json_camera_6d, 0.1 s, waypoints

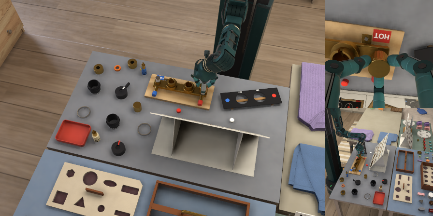R 180 -94 1520, 3 52 85, 80 50 -34, 30, tips 0 -24 153, 21 12 152, -19 11 152. Base. Camera 1321, -3 -52 -85
{"arm": {"position": [0.180, -0.094, 1.520], "rotation": [0.605, -0.687, 0.401, 0.796, 0.504, -0.336], "gripper": 0.030, "thumb": [0.000, -0.024, 0.153], "index": [0.021, 0.012, 0.152], "middle": [-0.019, 0.011, 0.152]}, "base": [0.000, 0.000, 0.000]}

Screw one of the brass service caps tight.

{"arm": {"position": [0.181, -0.095, 1.520], "rotation": [0.598, -0.695, 0.400, 0.801, 0.495, -0.337], "gripper": 0.026, "thumb": [0.000, -0.024, 0.153], "index": [0.021, 0.012, 0.152], "middle": [-0.019, 0.010, 0.152]}, "base": [0.000, 0.000, 0.000]}
